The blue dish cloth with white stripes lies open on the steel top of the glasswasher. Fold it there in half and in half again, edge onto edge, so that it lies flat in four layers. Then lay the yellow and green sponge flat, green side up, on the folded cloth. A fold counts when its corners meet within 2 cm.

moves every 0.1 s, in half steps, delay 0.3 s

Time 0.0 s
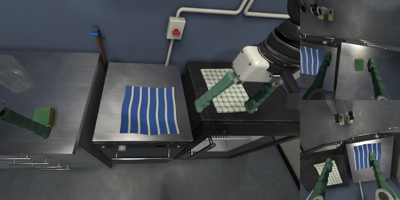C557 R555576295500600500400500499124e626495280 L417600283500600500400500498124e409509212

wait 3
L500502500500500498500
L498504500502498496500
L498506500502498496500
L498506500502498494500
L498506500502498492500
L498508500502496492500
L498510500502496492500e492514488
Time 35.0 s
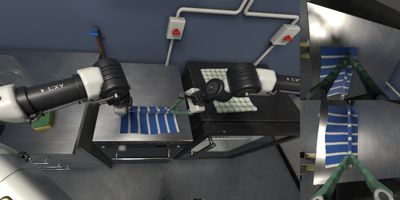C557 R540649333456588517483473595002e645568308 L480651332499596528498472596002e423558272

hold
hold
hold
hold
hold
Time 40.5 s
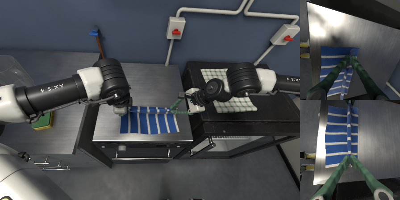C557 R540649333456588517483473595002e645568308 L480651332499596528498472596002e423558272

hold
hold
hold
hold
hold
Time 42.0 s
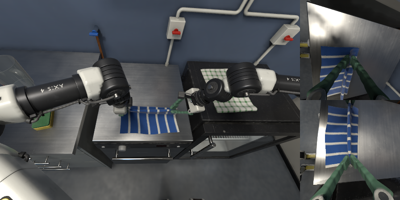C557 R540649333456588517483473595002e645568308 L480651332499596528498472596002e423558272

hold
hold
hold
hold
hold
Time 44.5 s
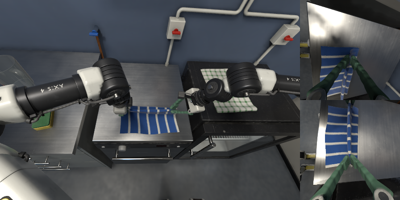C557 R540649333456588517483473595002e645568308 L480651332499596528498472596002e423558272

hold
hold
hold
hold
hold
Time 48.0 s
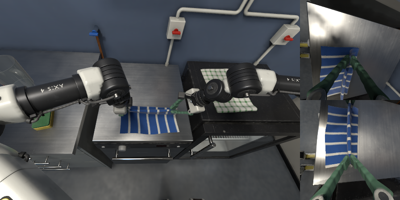C557 R540649333456588517483473595002e645568308 L480651332499596528498472596002e423558272

hold
hold
hold
hold
hold
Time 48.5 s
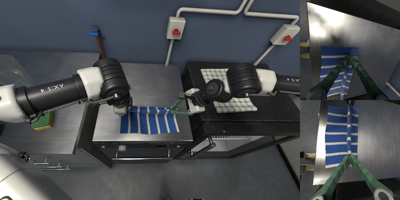C557 R540649333456588517483473595002e645568308 L480651332499596528498472596002e423558272

hold
hold
hold
hold
hold
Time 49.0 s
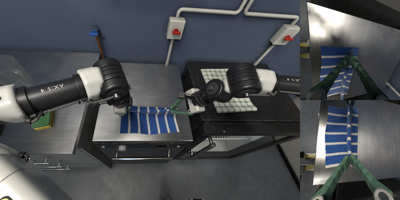C557 R540649333456588517483473595002e645568308 L480651332499596528498472596002e423558272

hold
hold
hold
hold
hold
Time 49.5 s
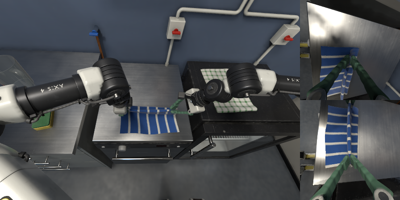C557 R540649333456588517483473595002e645568308 L480651332499596528498472596002e423558272

hold
hold
hold
hold
hold
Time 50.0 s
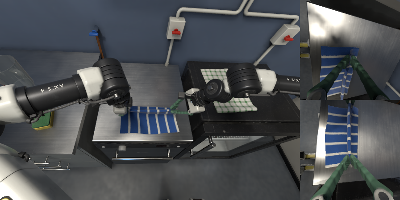C557 R540649333456588517483473595002e645568308 L480651332499596528498472596002e423558272

hold
hold
hold
hold
hold
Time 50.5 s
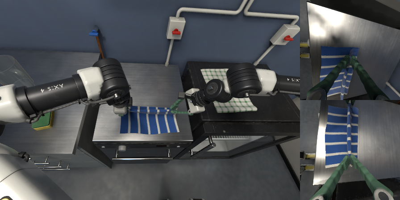C557 R540649333456588517483473595002e645568308 L480651332499596528498472596002e423558272

hold
hold
hold
hold
hold
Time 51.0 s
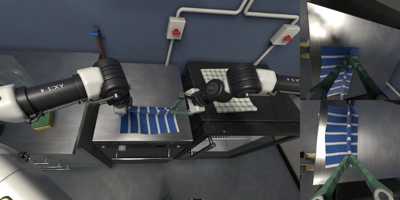C557 R540649333456588517483473595002e645568308 L480651332499596528498472596002e423558272

hold
hold
hold
hold
hold
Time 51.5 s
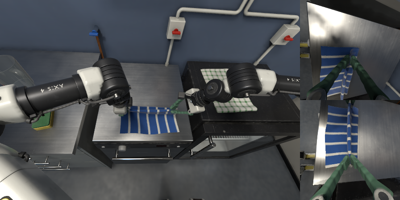C557 R540649333456588517483473595002e645568308 L480651332499596528498472596002e423558272

hold
hold
hold
hold
hold
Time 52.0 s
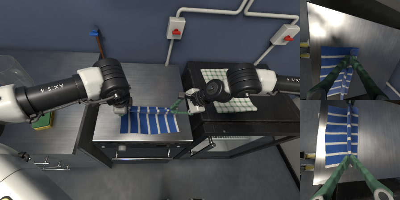C557 R540649333456588517483473595002e645568308 L480651332499596528498472596002e423558272

hold
hold
hold
hold
hold
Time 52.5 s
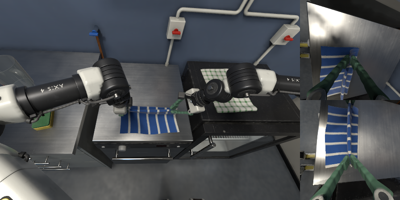C557 R540649333456588517483473595002e645568308 L480651332499596528498472596002e423558272

hold
hold
hold
hold
hold
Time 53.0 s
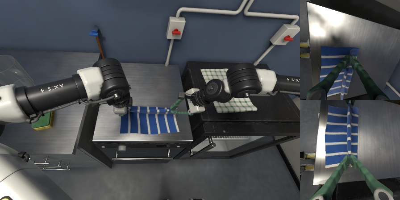C557 R540649333456588517483473595002e645568308 L480651332499596528498472596002e423558272

hold
hold
hold
hold
hold
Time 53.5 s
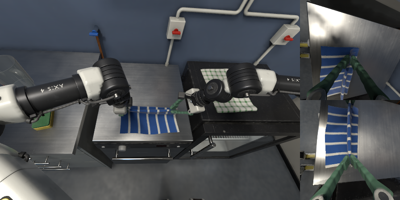C557 R540649333456588517483473595002e645568308 L480651332499596528498472596002e423558272

hold
hold
hold
R502500502 L502500502
R504500504 L504500502
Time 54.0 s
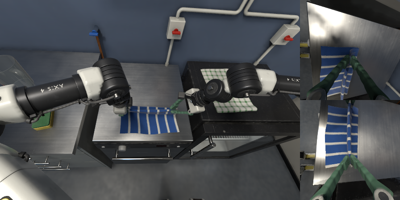C557 R540649333456588517483473595002e645568308 L480651332499596528498472596002e423558272

R504502504 L504500500
R504502502 L504500500
R504502502 L504500500
R504502504 L504502500
R504504504 L502504498
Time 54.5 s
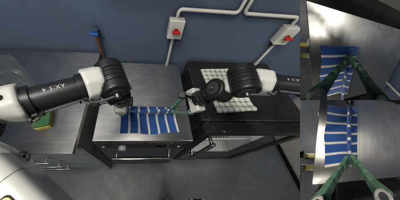C557 R540649334456588517483473595002e646568308 L480651333499596528498472596002e423557273

R502504504 L502504498
R500504504 L500504500
R500504502 L500504500
R500504500
R500502500
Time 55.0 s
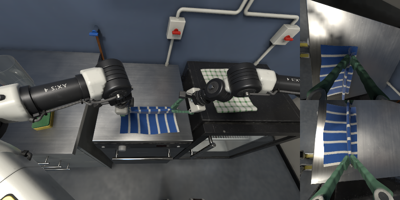C557 R541650335456588517483473595002e646569308 L481651332499596528498472596002e423558274

hold
hold
hold
hold
hold
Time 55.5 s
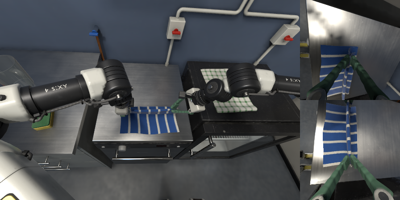C557 R541651335456588517483473595002e646569308 L481652332499596528498472596002e423558274

hold
hold
hold
hold
hold
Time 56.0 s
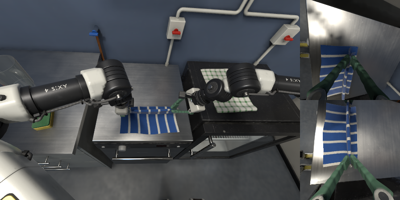C557 R541651335456588517483473595002e646569308 L481652332499596528498472596002e423558274

hold
hold
hold
hold
hold
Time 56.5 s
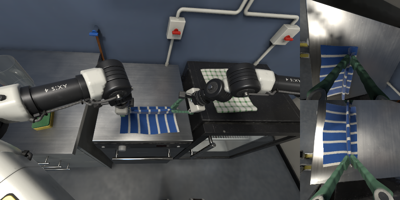C557 R541651335456588517483473595002e646569308 L481652332499596528498472596002e423558274

hold
hold
hold
hold
hold
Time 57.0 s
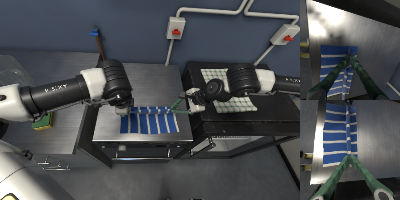C557 R541651335456588517483473595002e646569308 L481652332499596528498472596002e423558274

hold
hold
hold
hold
hold
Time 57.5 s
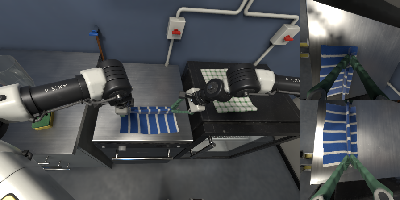C557 R541651335456588517483473595002e646569308 L481652332499596528498472596002e423558274

hold
hold
hold
hold
hold
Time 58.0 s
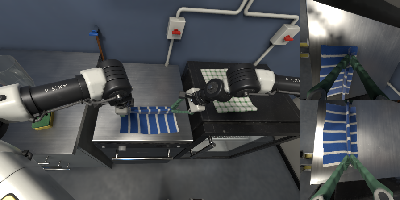C557 R541651335456588517483473595002e646569308 L481652332499596528498472596002e423558274

hold
hold
hold
hold
hold
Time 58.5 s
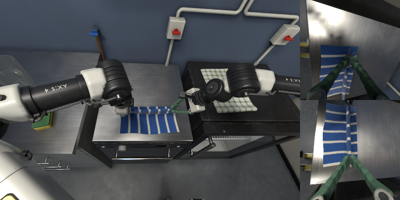C557 R541651335456588517483473595002e646569308 L481652332499596528498472596002e423558274

hold
hold
hold
hold
hold
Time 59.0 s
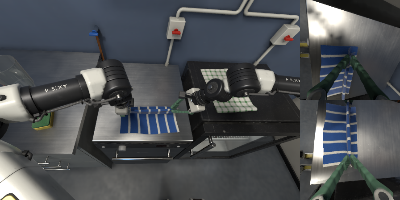C557 R541651335456588517483473595002e646569308 L481652332499596528498472596002e423558274

hold
hold
hold
hold
hold
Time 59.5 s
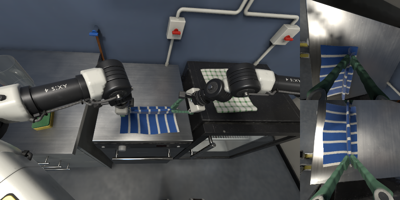C557 R541651335456588517483473595002e646569308 L481652332499596528498472596002e423558274

hold
hold
hold
hold
hold
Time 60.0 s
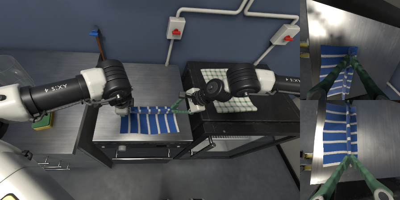C557 R541651335456588517483473595002e646569308 L481652332499596528498472596002e423558274

hold
hold
hold
hold
hold
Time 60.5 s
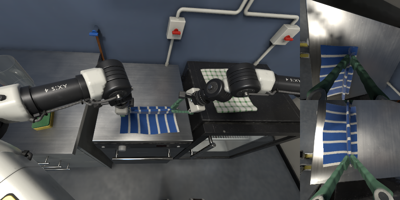C557 R541651335456588517483473595002e646569308 L481652332499596528498472596002e423558274

hold
hold
hold
hold
hold
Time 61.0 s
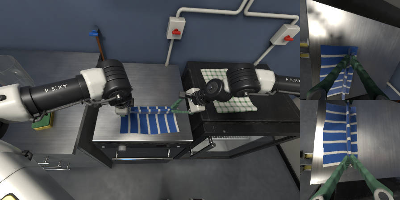C557 R541651335456588517483473595002e646569308 L481652332499596528498472596002e423558274

hold
hold
hold
hold
hold
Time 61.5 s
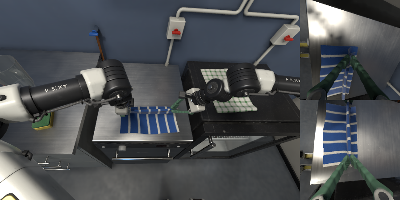C557 R541651335456588517483473595002e646569308 L481652332499596528498472596002e423558274

hold
hold
hold
hold
hold
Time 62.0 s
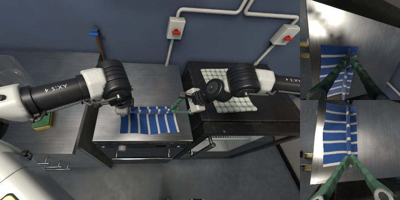C557 R541651335456588517483473595002e646569308 L481652332499596528498472596002e423558274

hold
hold
hold
hold
hold
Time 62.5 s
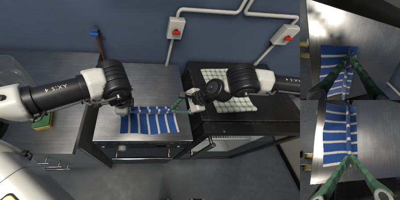C557 R541651335456588517483473595002e646569308 L481652332499596528498472596002e423558274

hold
hold
hold
hold
hold
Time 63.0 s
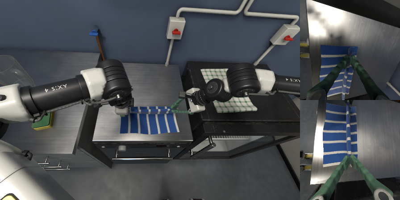C557 R541651335456588517483473595002e646569308 L481652332499596528498472596002e423558274

hold
hold
hold
hold
hold
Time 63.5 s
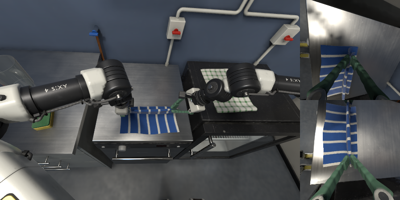C557 R541651335456588517483473595002e646569308 L481652332499596528498472596002e423558274

hold
hold
hold
hold
R500504498 L500504496
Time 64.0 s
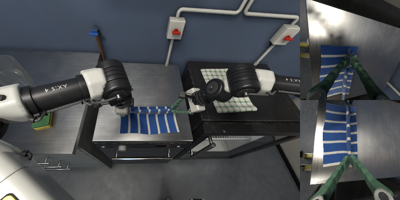C557 R541651335456588517483473595002e646569308 L481652332499596528498472596002e423558274

R500506494500498500500 L500506492
R500508492 L500508492502500500500
R500508492502498498500 L500510492
R500510490502498498500 L500510490502500500500
R500512488502496498500 L500510490
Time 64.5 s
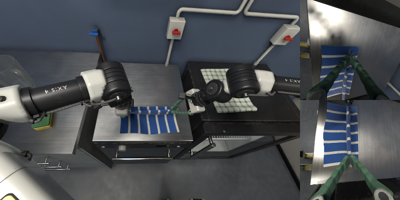C557 R541652334456588517482473594002e646569308 L481653331499596528498472596002e423558274

R500514486502496500500 L502512488502502500500e496500496
R500512486502496500500 L502512490
R502512488502496498500 L502512490504500500500
R500514488502496498500 L500514488
R498514488 L498514488
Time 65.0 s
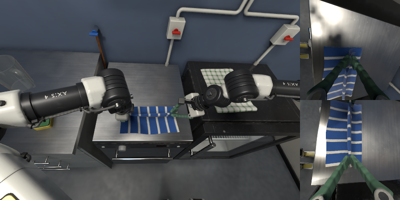C557 R541655331457588518479471593002e646571308 L482656329499595530499470595002e422560273

R500512488504498500500 L498514490502500500500
R502512490504496500500 L500514492
R500512490502496498500 L502512490502500500500
R500512492 L502512490
R500510492502498500500 L500512492502500500500
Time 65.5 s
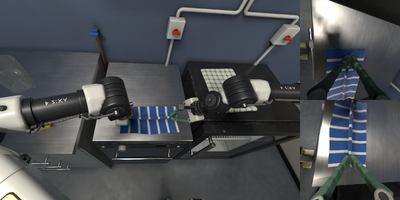C557 R541658327457588519476469592002e646573308 L481660326499595532499468595002e421562272

R500508492502498500500 L500508494
R500506494502498500500 L500506494502500500500
R500504496
hold
hold
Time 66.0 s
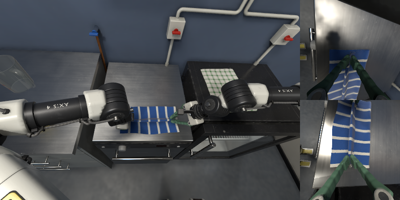C557 R542661325457588519473467591002e646574308 L482662324499594534499466594002e420564272

hold
hold
hold
hold
hold
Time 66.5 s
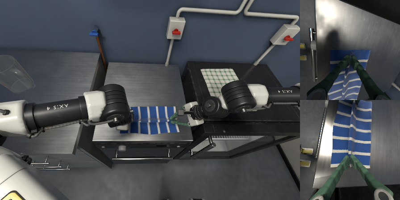C557 R542662325457588519473467590002e646574308 L482663323499594534499466594002e420564272

hold
hold
hold
hold
hold
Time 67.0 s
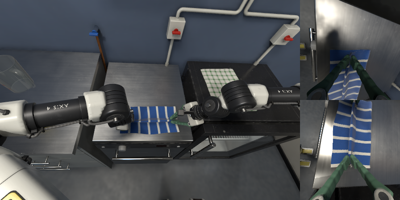C557 R542662325457588519473467591002e646574308 L482663323499594534499466594002e420564272

hold
hold
hold
hold
hold
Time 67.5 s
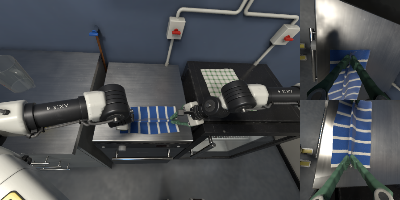C557 R542662325457588519473467590002e646574308 L482663323499594534499466594002e420564272

hold
hold
hold
hold
hold
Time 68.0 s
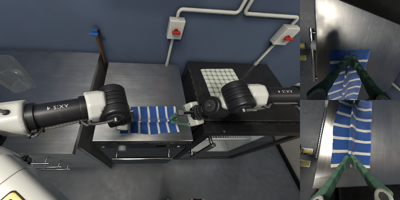C557 R542662325457588519473467590002e646574308 L482663323499594534499466594002e420564272

hold
hold
hold
hold
hold
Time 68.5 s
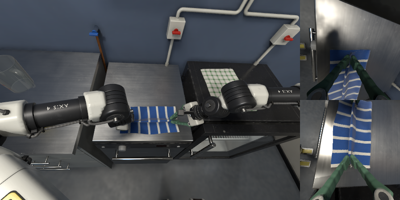C557 R542662325457588519473467590002e646574308 L482663323499594534499466594002e420564272

hold
hold
hold
hold
hold
